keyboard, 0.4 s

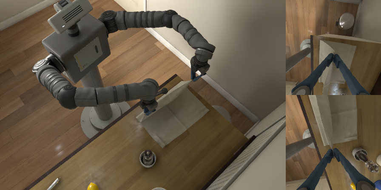R 13 1115 490, -1 100 1, 60 2 -80, 2. L 287 1114 700, -1 100 0, 61 1 -79, 2. Camera 1315, -1 88 47, 100 1 0

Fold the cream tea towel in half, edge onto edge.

R> d42 f57 s55 k1 l1 x1 L> d43 f59 s56 k4 l3 x1
